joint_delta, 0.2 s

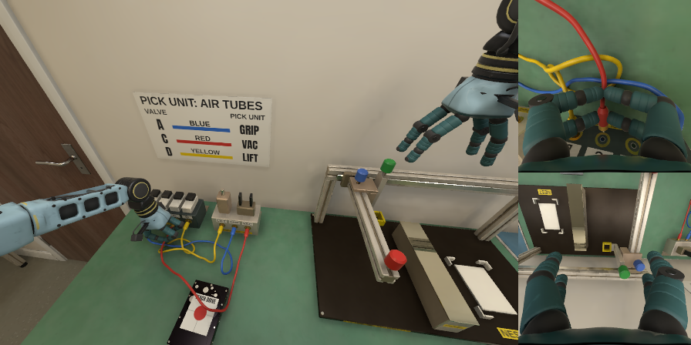R joints 129 49 -104 77 -69 110 118, 493 -315 408, 0 0 -100, 0 100 0, 112, tips 19 -66 131, 19 66 131, -19 66 131, -19 -66 131. L joints 81 60 -106 79 103 -64 -78, 496 344 23, -3 -21 -98, 5 98 -21, 0, tips 19 6 108, 19 -8 108, -19 -13 107, -19 10 107. Torso joints 767. Base. Camera 139 8 619, 77 7 -63, 9 -100 0

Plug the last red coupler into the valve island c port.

R500500500499500500500500t500500500i500500500m500500500r500500500 L500489503486503496497501t500489490i500517484m500516487r500484486 B500500500
